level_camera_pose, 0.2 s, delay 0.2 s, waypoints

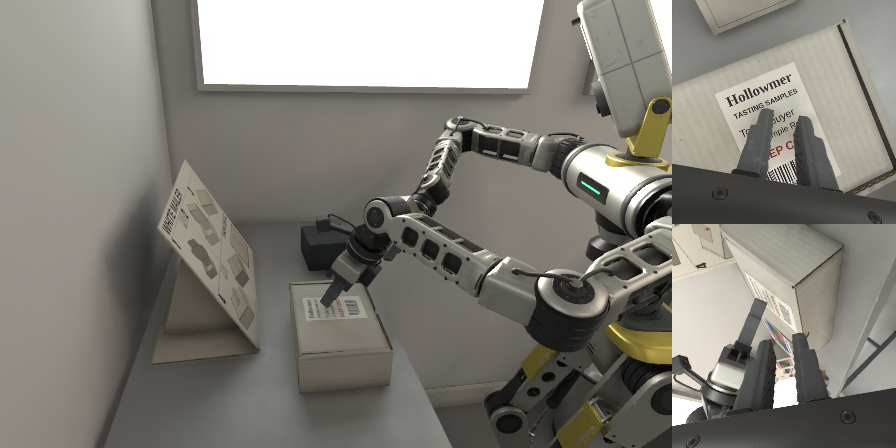R 122 419 850, -56 44 -70, 53 84 9, 16. L 5 453 720, -42 88 20, 43 0 90, 19. Base. Camera 551, 1 39 92, 100 -3 0
R530605462444544430553584509016 L501613430458588520543500590019 B500500500

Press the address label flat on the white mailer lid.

R540605485444543429553584509016 L502615430458588520544500590019
